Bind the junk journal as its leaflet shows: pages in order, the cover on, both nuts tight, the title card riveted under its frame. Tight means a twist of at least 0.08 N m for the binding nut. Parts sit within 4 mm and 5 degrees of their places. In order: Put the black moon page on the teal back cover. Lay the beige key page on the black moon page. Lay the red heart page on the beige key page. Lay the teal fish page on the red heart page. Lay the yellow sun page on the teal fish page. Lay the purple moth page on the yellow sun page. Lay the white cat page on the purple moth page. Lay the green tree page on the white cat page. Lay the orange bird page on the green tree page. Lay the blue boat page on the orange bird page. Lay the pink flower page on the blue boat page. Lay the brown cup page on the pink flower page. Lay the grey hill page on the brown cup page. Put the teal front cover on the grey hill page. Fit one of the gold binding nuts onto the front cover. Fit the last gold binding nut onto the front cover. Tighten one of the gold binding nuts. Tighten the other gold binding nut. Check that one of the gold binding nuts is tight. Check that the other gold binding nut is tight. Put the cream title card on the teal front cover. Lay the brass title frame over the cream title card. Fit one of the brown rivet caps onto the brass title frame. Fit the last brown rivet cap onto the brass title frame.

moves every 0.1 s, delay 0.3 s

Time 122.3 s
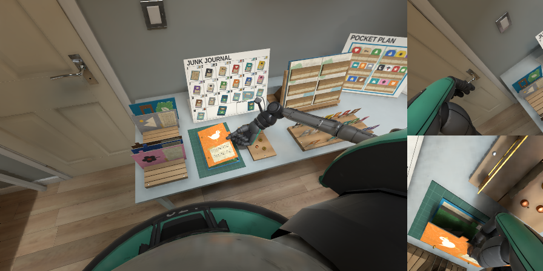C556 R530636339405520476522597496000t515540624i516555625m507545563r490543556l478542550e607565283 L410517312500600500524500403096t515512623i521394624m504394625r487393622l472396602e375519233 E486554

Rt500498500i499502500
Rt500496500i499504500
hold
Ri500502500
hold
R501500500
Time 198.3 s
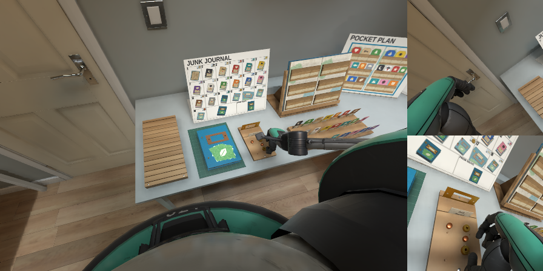C555 R573639332499600500538500592016t517526607i517569608m506544574r490540566l478539560e622543269 L410517312500600500524500403096t515512623i521394624m504394625r487393622l472396602e375520233 E486554

R499503498500526499500
R499505498
R499504499500502500500
hold
hold
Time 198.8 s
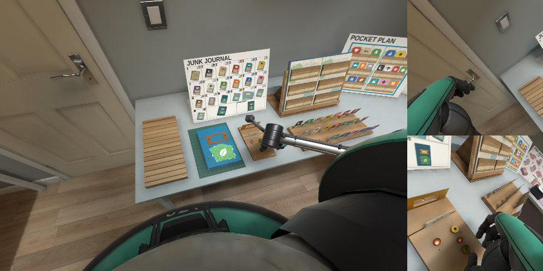C555 R572640331500600500581500558016t517526607i517569608m506544574r490540566l478539560e616562269 L410517312500600500524500403096t515512623i521394624m504394625r487393622l472396602e375520233 E486554

hold
R500505500
R500510500
R500512500
R500511500
R500509500
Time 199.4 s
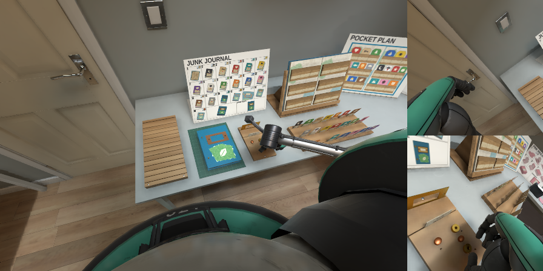C555 R572642331500600500582500558016t517526607i517569608m506544574r490540566l478539560e615563268 L410517312500600500524500403096t515512623i521394624m504394625r487393622l472396602e375520233 E486554

R500506500
R500503500
R500502500
hold
hold
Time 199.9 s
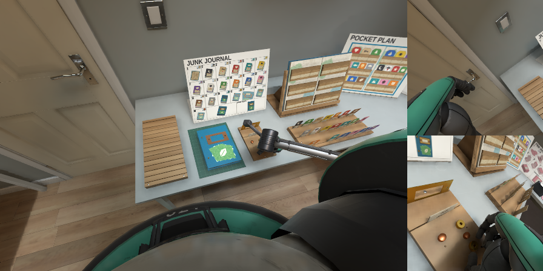C555 R572647331500600500582500558016t517526607i517569608m506544574r490540566l478539560e614567268 L410517312500600500524500403096t515512623i521394624m504394625r487393622l472396602e375520233 E486554

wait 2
R500500500
R500501500
hold
R500501500t500505500i500495500
hold
Ri501495500
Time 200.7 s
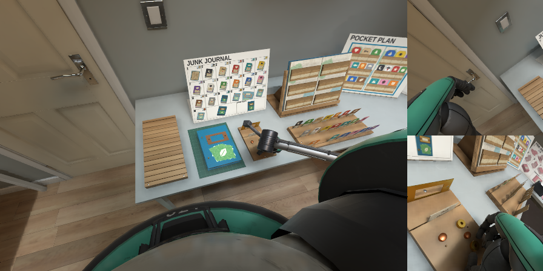C555 R572648331500600500582500558016t517526607i517569608m506544574r490540566l478539560e614567268 L410517312500600500524500403096t515512623i521394624m504394625r487393622l472396602e375520233 E486554

Rt501502500i501495500
Ri501495500
R500501500t500502499i500495500
Rt500499500i499500500
Rt500501499i500499499m500500499r500500499l501500499
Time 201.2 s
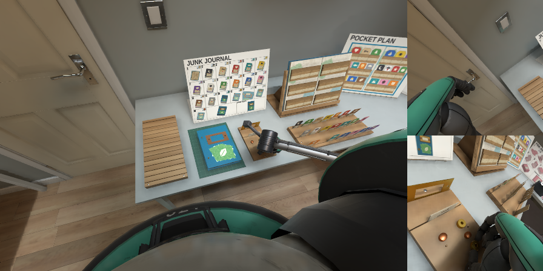C555 R572648332500600500581500558007t517531607i518563608m506544574r490540566l478539560e613567268 L410517312500600500524500403096t515512623i521394624m504394625r487393622l472396602e375520233 E486554

Rt501504498i501496498m500500497r500500497l501500497
Rt501505498i501495498
Rm500500497r500500497l501500497
Rt500505498i501494498m500500497r500500497l501501497
Rm500500497r500500497
Ri501493498m500500497r500500497l500500498
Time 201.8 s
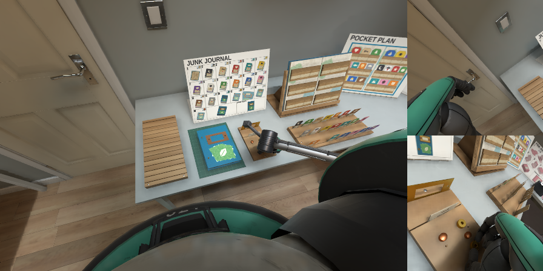C555 R572649332500600500582500558005t518532606i518560607m506544571r490540563l479539557e613567268 L410517312500600500524500403096t515512623i521394624m504394625r487393622l472396602e375520233 E486554

Rm500500497r500500497l500500498
R500499500
R500496500i501493497m500500497r499501498l500501498
R500492500
R500486500
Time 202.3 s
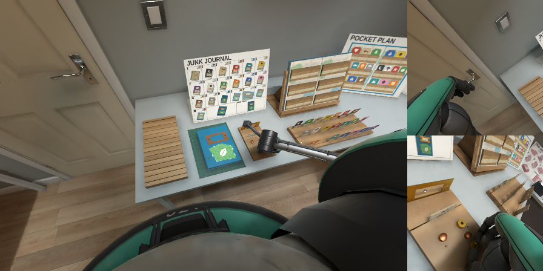C555 R572648332500600500582500558004t518533606i518560608m506544566r491540559l479539553e613567268 L410517312500600500524500403096t515512623i521394624m504394625r487393622l472396602e375520233 E486554

R500480500m500501499r500501499l500501499
R499474500500499500500
R495474499500495500500
R489479498500488500500r500502499
R483486497500483500500
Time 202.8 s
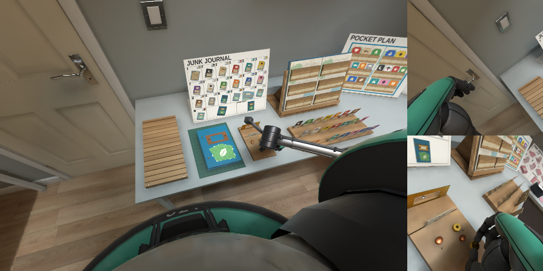C555 R572641331500600500581500558005t518532606i518560608m506544563r490541557l478541551e615564268 L410517312500600500524500403096t515512623i521394624m504394625r487393622l472396602e375520233 E486554

R480493496500482500500
R479498496500481500500
R479500496500481500500
R480500497500481500500
R480500496500481500500
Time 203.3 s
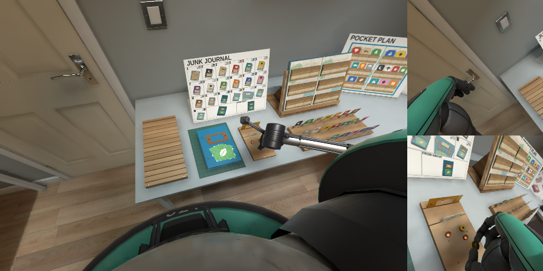C555 R564633330500600500564500577005t518532606i518560608m506545563r490543556l478541551e618558269 L410517312500600500524500403096t515512623i521394624m504394625r487393622l472396602e375520233 E486554

R480499496500481501500
R480499496500481501500
R480500497500481500500
R480500497500481500500
R480500496500481501500
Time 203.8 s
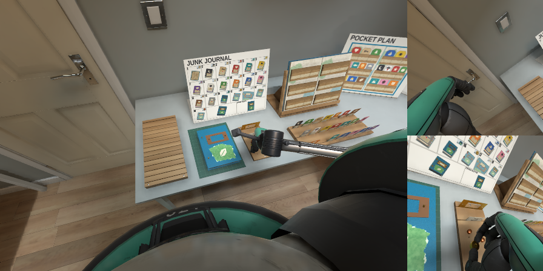C555 R553633328500600500533500594005t518532606i518560608m506545563r490543556l478541551e618557269 L410517312500600500524500403096t515512623i521394624m504394625r487393622l472396602e375520233 E486554

R480500496500481501500
R480500496500481500500
R480499495500481500500
R480499495500481501500
R480500496500481501500
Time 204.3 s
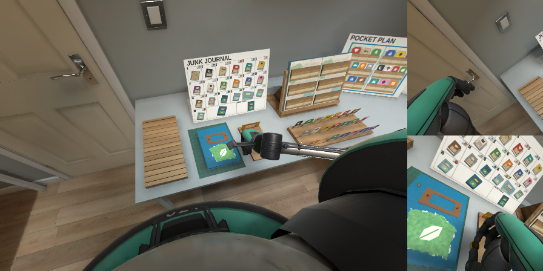C555 R542633326500600500497500600005t518532606i518560608m506545563r490543556l478541551e618557269 L410517312500600500524500403096t515512623i521394624m504394625r487393622l472396602e375520233 E486554

R480500496500481500500
R480500496500481500500
R480500497500481501500
R480500497500481501500t499504498i502493496l500501500
R480500497500481500500
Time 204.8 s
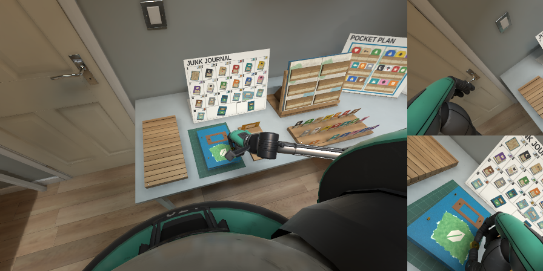C555 R531633324501600500462500593005t518532606i518560608m506545563r490543556l478541551e617559271 L410517312500600500524500403096t515512623i521394624m504394625r487393622l472396602e375520233 E486554

R481500497500481500500
R480500497500481501500
R480499497500481501500
R480500496500481500500e491504513
R479502495500481500500e489506514
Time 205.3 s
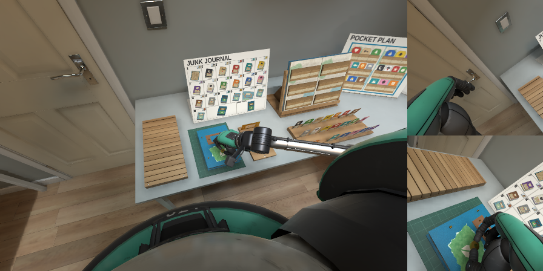C555 R521634322500600500432500573005t517533606i519560608m506545563r490543556l478542551e614562274 L410517312500600500524500403096t515512623i521394624m504394625r487393622l472396602e375520233 E486554

R479505496499484500500e488509512
R483509497499490500500e488511508
R488509498500495501500
R494507499
R498504499
